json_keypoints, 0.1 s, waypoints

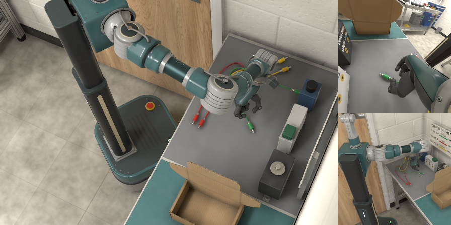R 362 -437 57, 0 -38 -92, -100 6 -2, 14, tips 18 27 106, 17 68 108, 6 44 74, -10 40 66, -21 39 59. Base. Camera -145 -1154 1845, 13 44 -89, 88 -46 -10
{"arm": {"points": [362.6, -390.5, 167.3, 379.3, -437.6, 56.9, 345.5, -435.5, 56.1], "thumb": [17.7, 26.7, 106.1], "index": [17.3, 67.6, 107.8], "middle": [6.4, 43.6, 74.0], "ring": [-9.9, 40.0, 65.7], "little": [-21.3, 38.5, 59.4]}, "base": [0.0, 0.0, 0.000]}

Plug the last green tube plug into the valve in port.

{"arm": {"points": [362.3, -389.8, 145.9, 373.3, -438.2, 35.4, 339.5, -434.3, 35.5], "thumb": [17.8, 26.5, 106.6], "index": [17.4, 68.0, 107.8], "middle": [6.4, 43.1, 73.9], "ring": [-10.0, 39.9, 65.7], "little": [-20.8, 38.7, 59.2]}, "base": [0.2, 0.2, 0.000]}
